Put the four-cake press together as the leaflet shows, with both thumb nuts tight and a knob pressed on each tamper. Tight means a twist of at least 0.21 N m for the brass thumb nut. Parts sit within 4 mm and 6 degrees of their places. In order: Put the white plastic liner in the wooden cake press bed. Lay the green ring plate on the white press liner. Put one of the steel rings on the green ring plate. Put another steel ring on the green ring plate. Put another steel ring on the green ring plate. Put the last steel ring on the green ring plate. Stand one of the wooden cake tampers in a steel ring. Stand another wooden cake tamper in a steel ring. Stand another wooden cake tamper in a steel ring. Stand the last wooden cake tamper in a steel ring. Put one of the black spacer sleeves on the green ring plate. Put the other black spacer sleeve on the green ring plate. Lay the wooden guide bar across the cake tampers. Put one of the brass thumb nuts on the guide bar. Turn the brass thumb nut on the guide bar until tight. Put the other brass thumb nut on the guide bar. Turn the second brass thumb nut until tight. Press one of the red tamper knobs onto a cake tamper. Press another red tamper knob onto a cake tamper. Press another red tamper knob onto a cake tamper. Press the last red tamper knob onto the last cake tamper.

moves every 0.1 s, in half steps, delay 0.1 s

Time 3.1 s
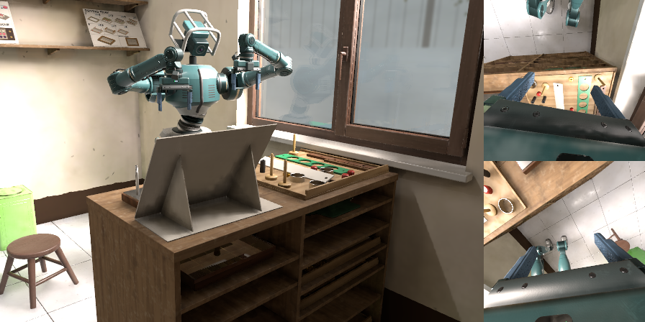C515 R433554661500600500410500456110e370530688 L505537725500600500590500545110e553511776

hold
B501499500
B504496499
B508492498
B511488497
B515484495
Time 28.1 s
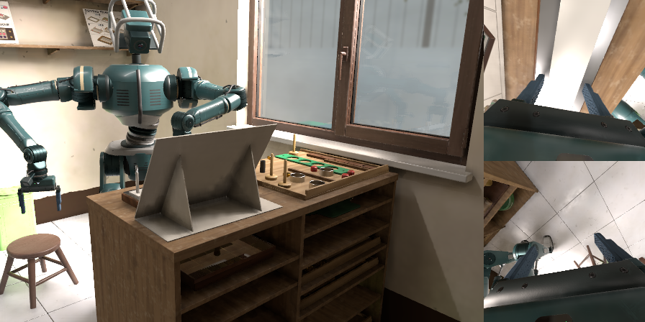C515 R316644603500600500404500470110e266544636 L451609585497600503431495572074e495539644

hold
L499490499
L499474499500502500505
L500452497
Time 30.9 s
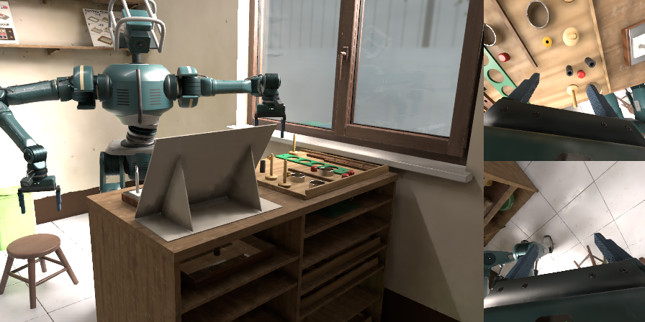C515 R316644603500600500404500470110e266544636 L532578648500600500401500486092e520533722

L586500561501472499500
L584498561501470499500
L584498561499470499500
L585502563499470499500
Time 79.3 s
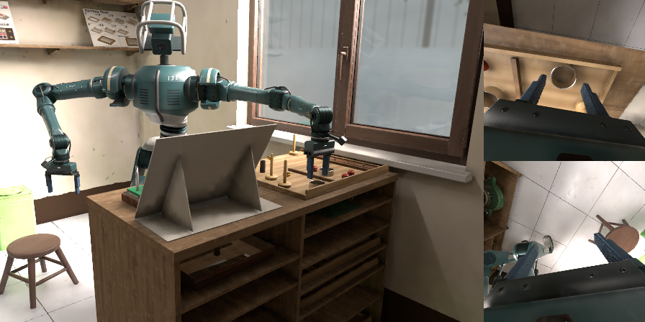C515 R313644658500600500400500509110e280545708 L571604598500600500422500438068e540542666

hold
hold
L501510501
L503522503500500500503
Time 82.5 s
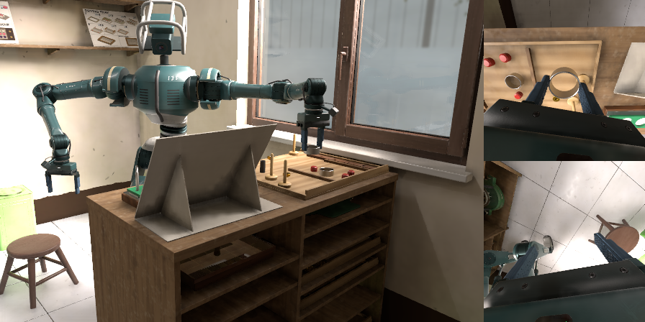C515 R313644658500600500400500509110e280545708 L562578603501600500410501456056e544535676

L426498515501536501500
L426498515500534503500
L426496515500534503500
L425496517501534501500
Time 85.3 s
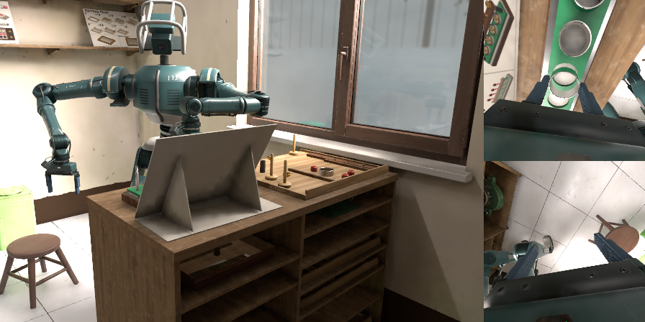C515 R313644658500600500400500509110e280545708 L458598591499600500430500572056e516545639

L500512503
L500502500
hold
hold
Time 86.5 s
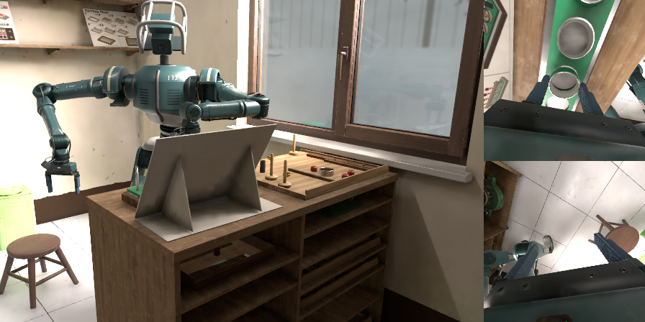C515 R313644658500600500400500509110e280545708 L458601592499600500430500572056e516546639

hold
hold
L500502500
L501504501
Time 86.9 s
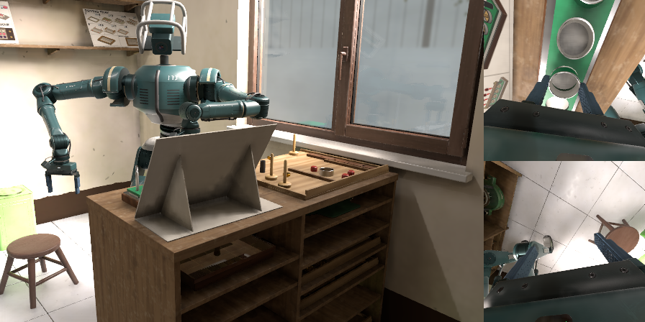C515 R313644658500600500400500509110e280545708 L458602592499600500430500572056e516546639

L501504501
L501506499
L501508499
L500508500
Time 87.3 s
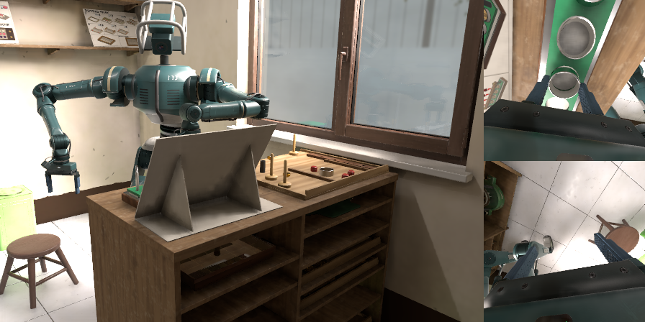C515 R313644658500600500400500509110e280545708 L458603591499600500430500571056e516547639

L501506501
L499506501
hold
hold
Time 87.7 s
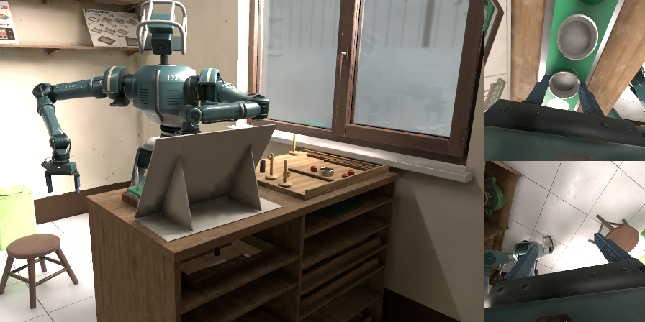C515 R313644658500600500400500509110e280545708 L458604592499600500430500571056e516547640

hold
L500500500500500500515
L500500500500500500510
hold
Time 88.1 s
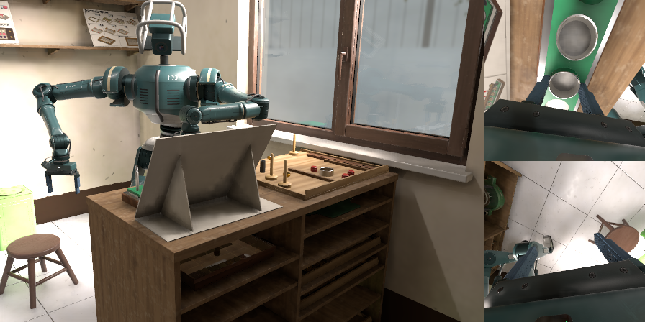C515 R313644658500600500400500509110e280545708 L458604592499600500430500572063e516548640

hold
hold
hold
L500486500
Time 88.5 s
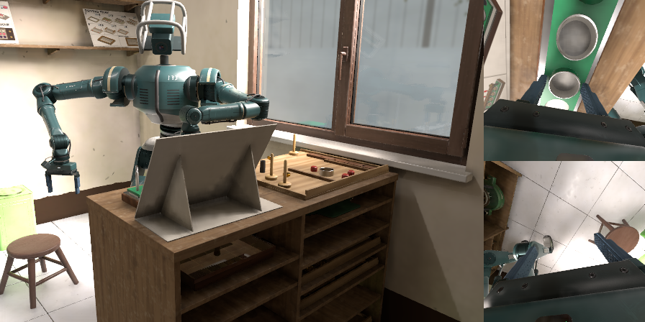C515 R313644658500600500400500509110e280545708 L458604592499600500430500572066e516548640

L499470501500500500505
L500452503
L506438506500498500500
L514422509500494500497
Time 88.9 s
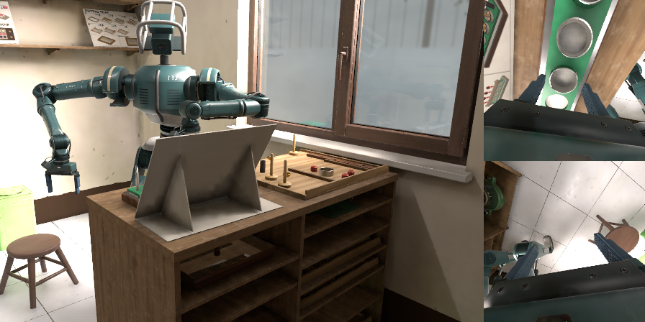C515 R313644658500600500400500509110e280545708 L458599592499600500430500571071e517545639

L524416513500492500500
L539430518501486499500
L553450521501482499500
L572474526500476500500
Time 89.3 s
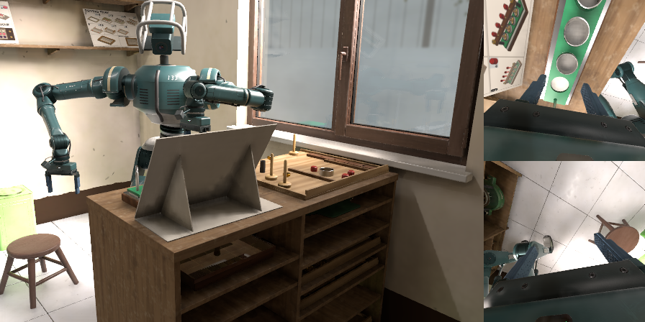C515 R313644658500600500400500509110e280545708 L464581595500600499424500565068e523538644

L584492530500474500500
L590502536501472499500
L590504539501470499500
L588504540500470500500
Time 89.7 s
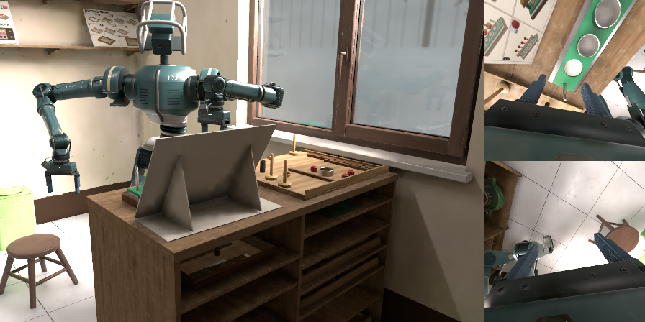C515 R313644658500600500400500509110e280545708 L482579603500600499413500549068e535538658

L590504539501472501500
L593502536503472500500
L593500533501470499500
L593500533500470500500
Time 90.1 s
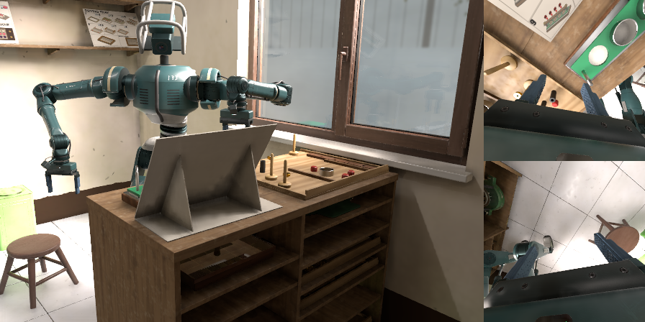C515 R313644658500600500400500509110e280545708 L502580611500600500404500529068e544536675

L594502534500470500500
L597502532501470499500
L598500530501472499500
L596500530500472500500
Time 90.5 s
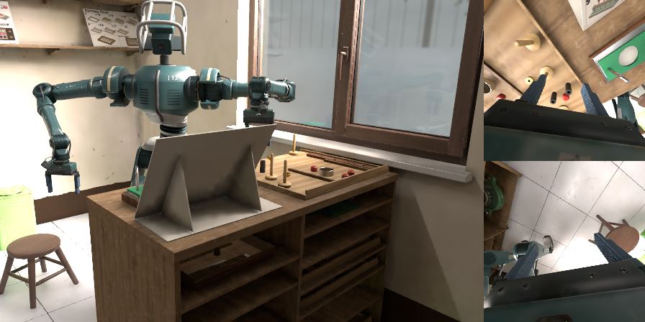C515 R313644658500600500400500509110e280545708 L520580618500600500400500509068e547535687

L594500532499470499500
L594498532500470497500e503498547
L594496532501470499500
L596496533500470500500
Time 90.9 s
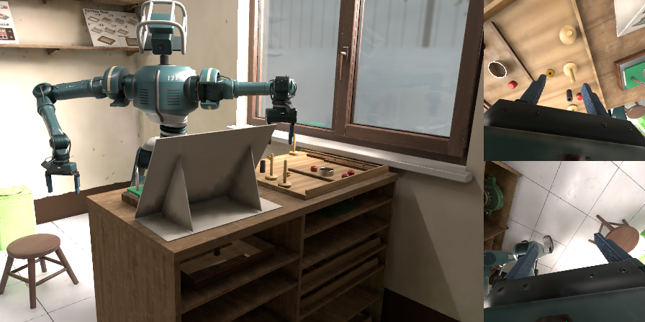C515 R313644658500600500400500509110e280546709 L543580626500600500401500484068e548533701

L597498535500472500500
L594500537501472499500e499502525
Re502496496 L591500537501470499500
L593502533499470499500e500502511
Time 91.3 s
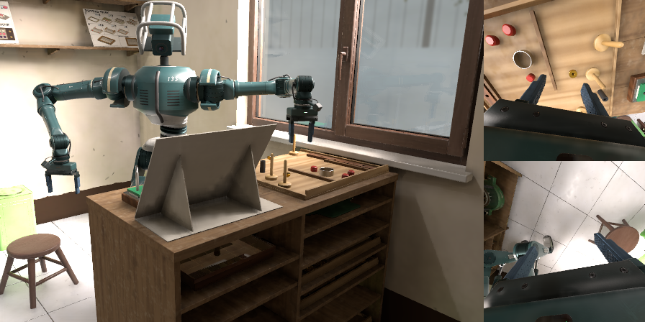C515 R313644658500600500400500509110e280545709 L563579634500600500407500463068e548532707

Re500496497 L593510530499472499500
L581526527501476499500e500510497
L566538525501482499500
L545552521500490500500
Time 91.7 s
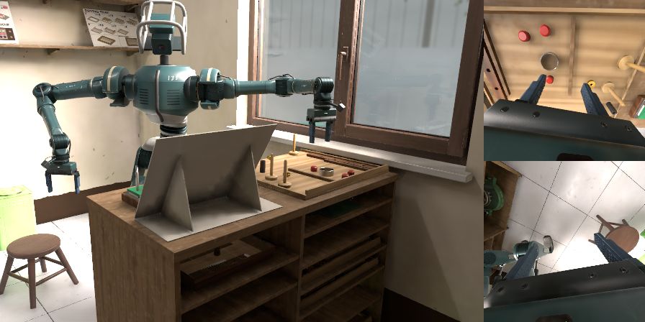C515 R313644658500600500400500509110e280546709 L582583640500600500416500446068e548533707

L527556516499494499500
L515560513
L511556512
L508548509
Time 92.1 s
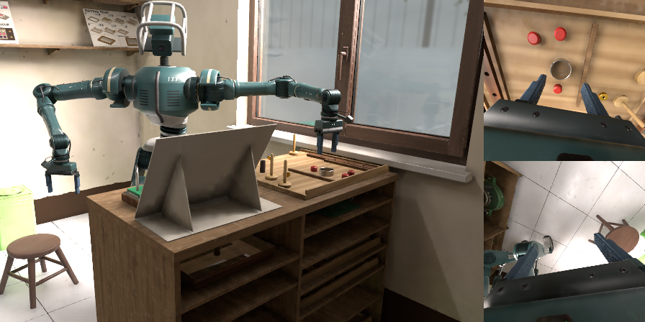C515 R313644658500600500400500509110e280546709 L587594644500600500418500442068e548533707

L506538506
L506530503
L504522502
hold
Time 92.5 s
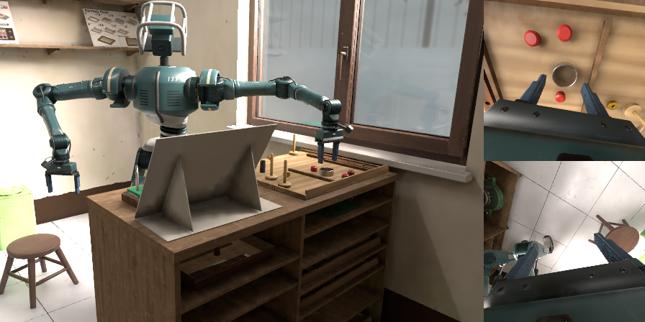C515 R313644658500600500400500509110e280546709 L589602645500600500418500442068e548533707

L500502500
hold
hold
L500510500
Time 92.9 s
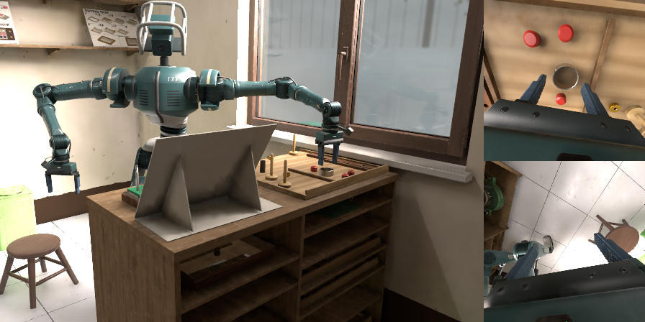C515 R313644658500600500400500509110e280546709 L589604645500600500418500442068e548533706

L497522500500500500503
L497530500
L497530500501500501496
L497524500
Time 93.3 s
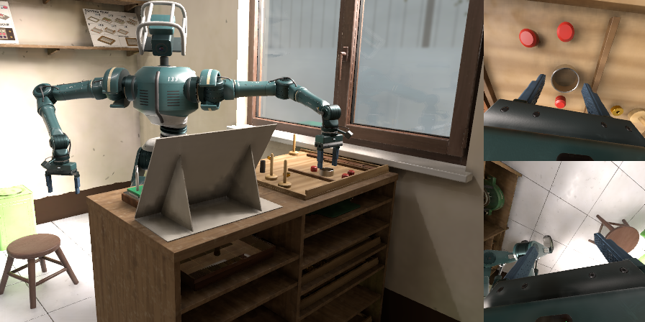C515 R313644658500600500400500509110e280546709 L589608645500600500418500442071e548533705

L497518500
L500510500
L500504500
hold
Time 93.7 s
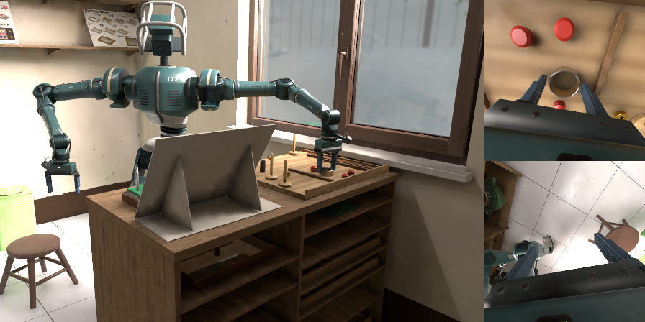C515 R313644658500600500400500509110e280546709 L588612645500600501418500442067e548534704

L500500500500500500493
hold
L500500500500500500493
hold
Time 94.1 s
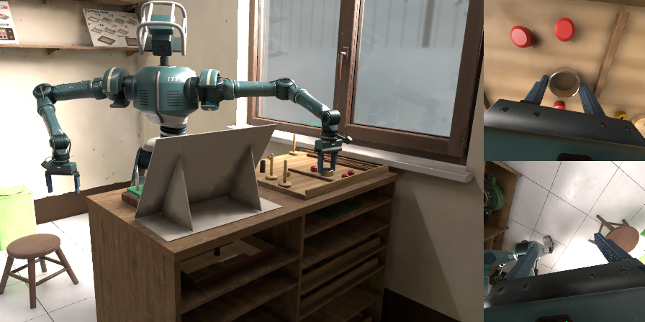C515 R313644658500600500400500509110e280546709 L588612645500600501418500442060e548534704

L500500500500500500493
hold
L500500500500500500493
hold
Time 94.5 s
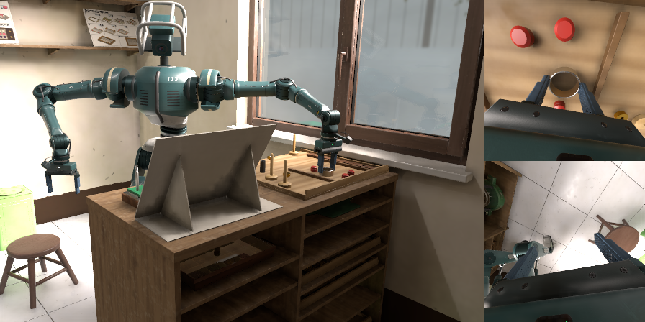C515 R313644658500600500400500509110e280546709 L588612645500600501418500442056e548534704

hold
L499484501
L499468501
L499450499499500499500
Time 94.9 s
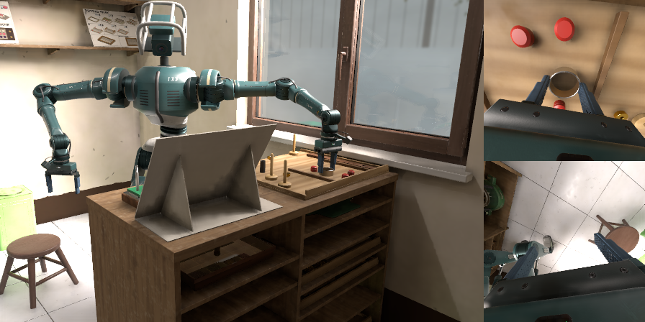C515 R313644658500600500400500509110e280546709 L588610645500600501418500442056e548533705

L494438494500502500500
L487422490500506500500
L479412487500508500500
L471412481500512500500e500502503
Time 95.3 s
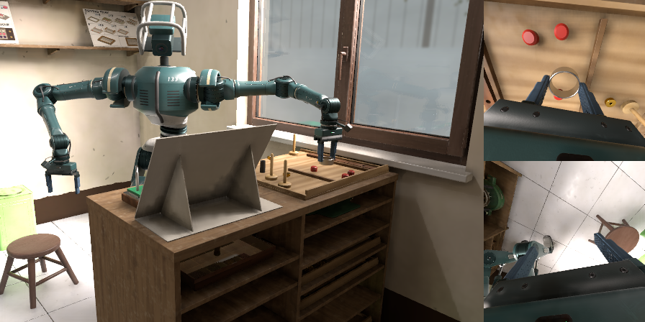C515 R313644658500600500400500509110e280546709 L586595644500600500417500445056e548531708

L461422474500516500500
L447440473501520501500
L431456475501524501500
L417474471500528500500
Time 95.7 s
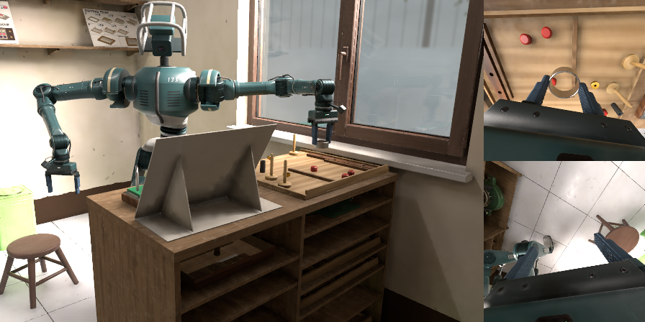C515 R313644658500600500400500509110e279546709 L577580638500600500410500456056e548532707

L409488468500530500500
L406498468501532501500
L404498467501534501500
L402500467500534500500
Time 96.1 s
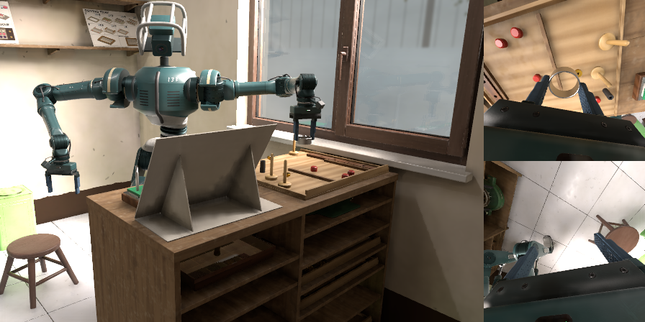C515 R313644658500600500400500509110e279546709 L557577632501600501403501478056e548532704

L400500471499534501500
L399498472500534503500
L400496471501534501500
L400494471501534501500
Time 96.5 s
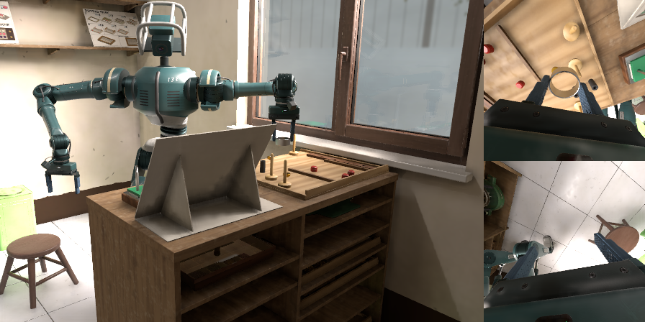C515 R313644658500600500400500509110e279546709 L536577625501600500400501503056e548534696

L399492472500532500500
L400492474500532500500
L402494473500534500500e484508432
L404496473501534501500
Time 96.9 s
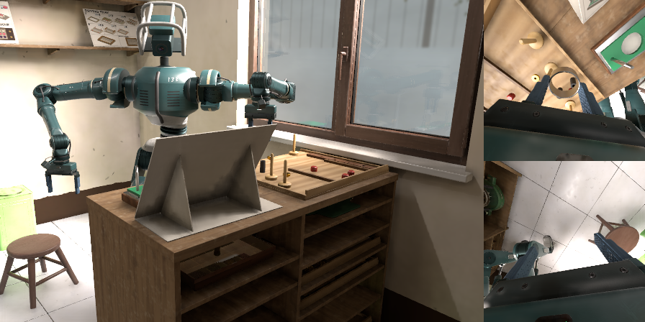C515 R313644658500600500400500509110e280545709 L514576618501600501404501528056e546537682

L403498471500534503500e475506425
L400496471499534501500
L397492471500534500500
L399496470500532500500e452506416
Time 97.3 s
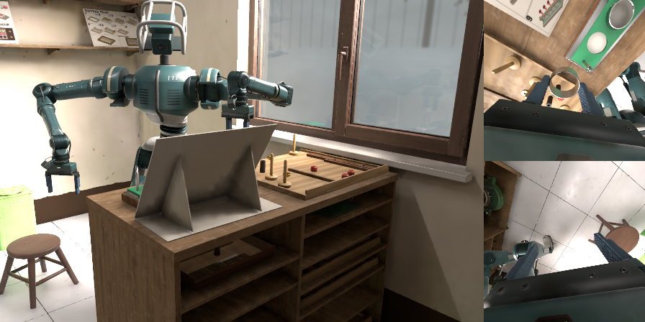C515 R313644658500600500400500509110e280545708 L495575613501600500413500549056e541538669

L406504468500532500500
L423520474500526500500
L440540480500520500500
L466558488499512501500
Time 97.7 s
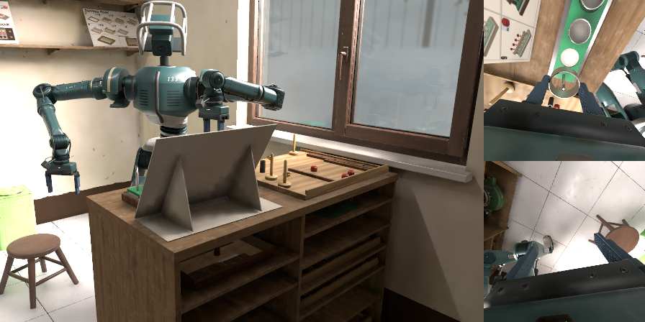C515 R313644658500600500400500509110e280546709 L475576606501600501426500567056e531540652

L486568494
L499568499
L501560501
L501550501
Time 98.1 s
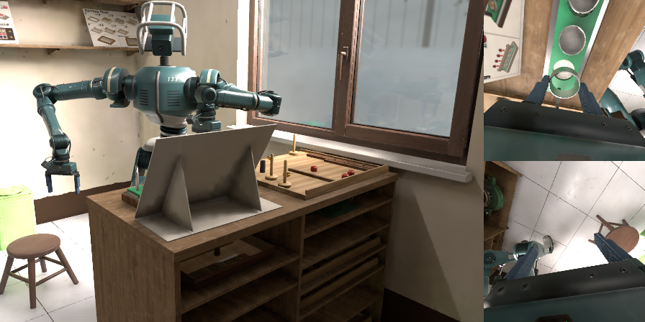C515 R313644658500600500400500509110e280546709 L471590604501600500430500571056e528545650

L500542500
L501532499
L503524500
L501512501
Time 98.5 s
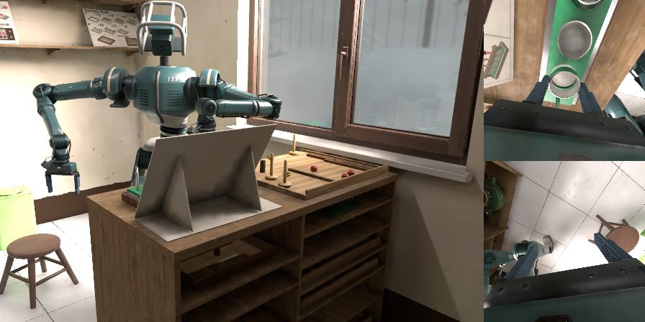C515 R313644658500600500400500509110e280546709 L471600604501600500430501571056e529549652

hold
hold
hold
L500502500
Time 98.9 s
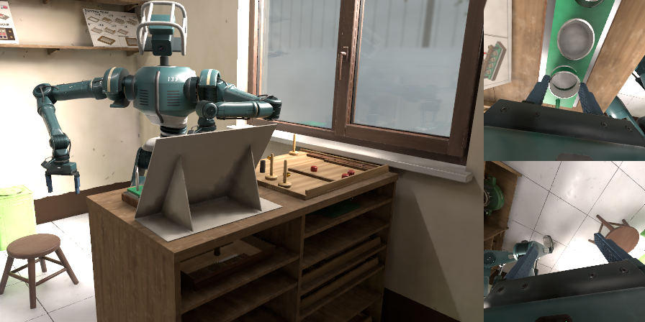C515 R313644658500600500400500509110e280546709 L471601605501600500430500571056e529549652

L499504499
hold
hold
hold
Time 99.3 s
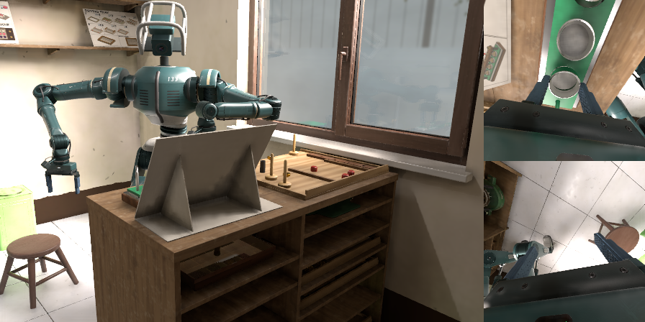C515 R313644658500600500400500509110e280546709 L471602604501600500430500571056e529550651

hold
hold
L501502499
L501504499
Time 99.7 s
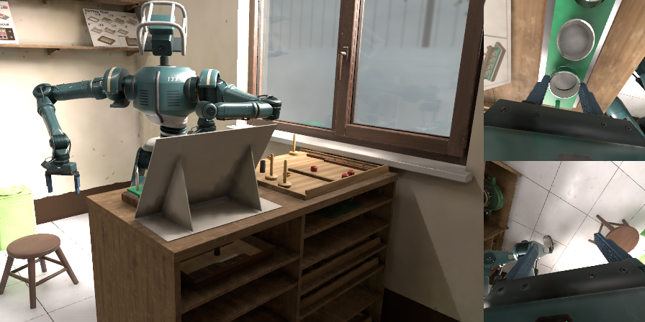C515 R313644658500600500400500509110e280546709 L471602604501600500430500571056e529550652

L501506499
L501506499
L501506499
L501510499
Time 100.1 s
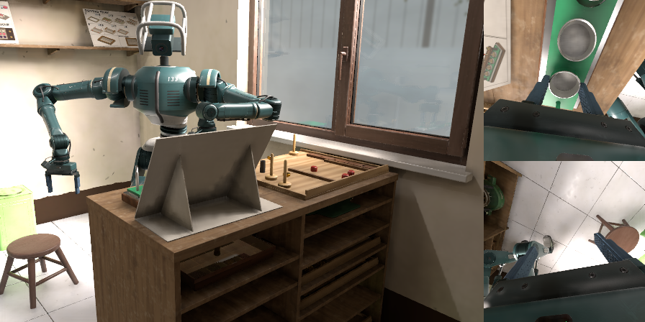C515 R313644658500600500400500509110e280546709 L471603604501600500430500571056e529550652

hold
hold
hold
L500502500
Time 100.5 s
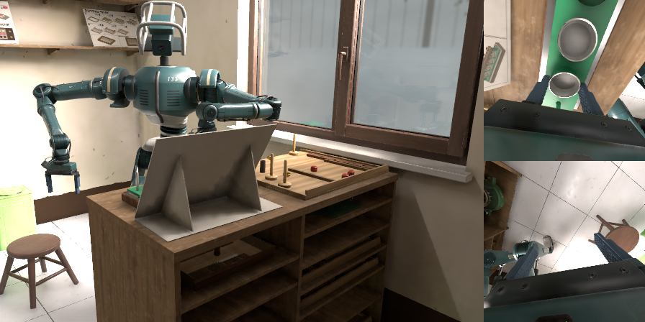C515 R313644658500600500400500509110e280546709 L471603604501600500430501571056e529550652

L500498500
L500496503
L500496506
L500500503
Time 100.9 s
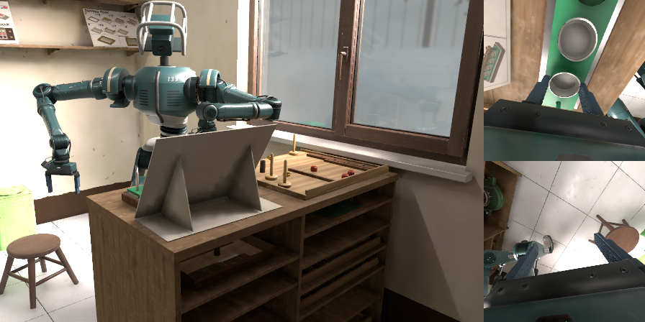C515 R313644658500600500400500509110e280546709 L471603604501600500430500571056e529550652

L500504500
L500504500
L499504501
hold
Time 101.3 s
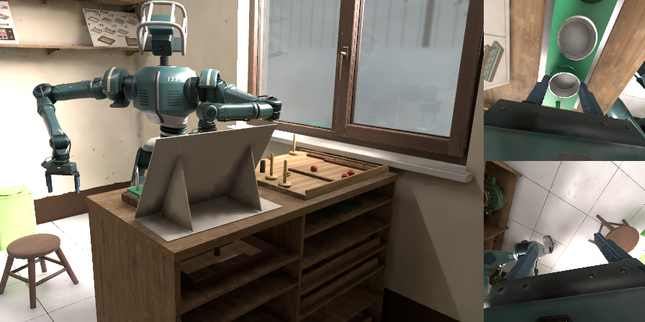C515 R313644658500600500400500509110e280546709 L471603605501600500430500571056e529550652

L500502500
L500502500
hold
hold
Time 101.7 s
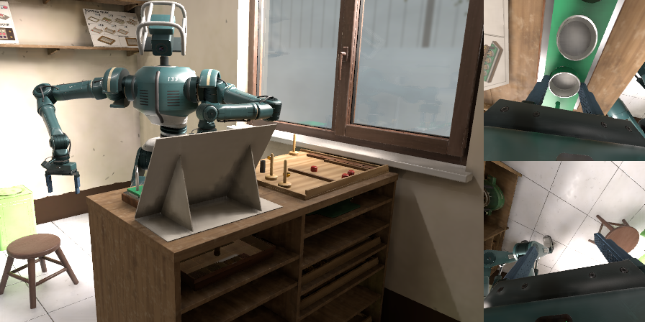C515 R313644658500600500400500509110e280546709 L471604605501600500430501571056e529550652

L500500500500500500515
L500500500500500500510
hold
hold
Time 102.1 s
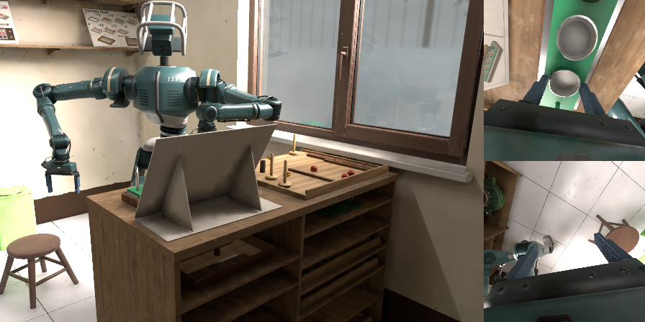C515 R313644658500600500400500509110e280546709 L471604605501600500430501571066e529550652

hold
hold
L500486500
L500470500501500501503
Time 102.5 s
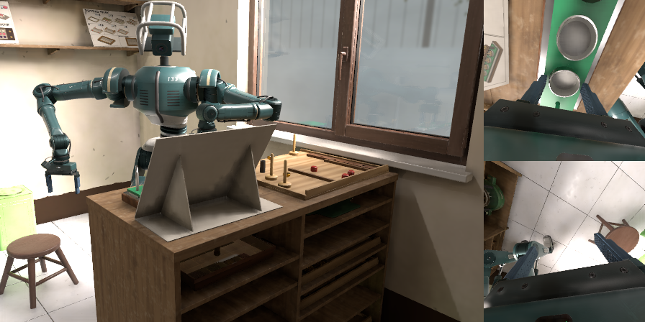C515 R313644658500600500400500509110e280546709 L471604605501600500430501571066e529550652

L500452500
L504438502500498500496
L510422499500496500500
L517414498500494500492
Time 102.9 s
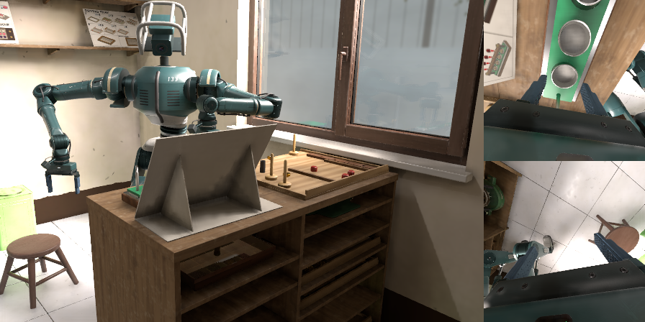C515 R313644658500600500400500509110e280546709 L472592605500600500429500571064e530546652

L530424496500488500500
L547444497501482499495e517472517
L568466499501478499500
L583482500500474500494
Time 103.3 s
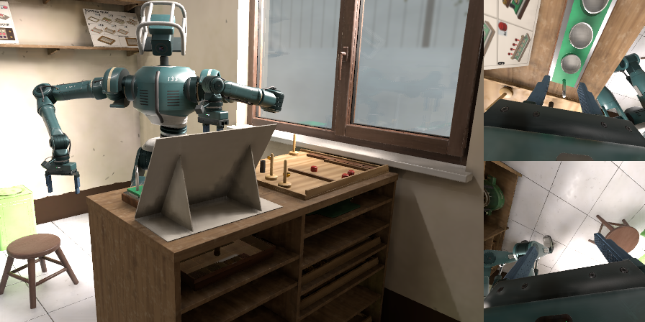C515 R313644658500600500400500509110e280545708 L480577604500600501422500563053e533540656

L593490502500470500500
L598490501500468500495
L598492501500470500500
L599494502499470499495
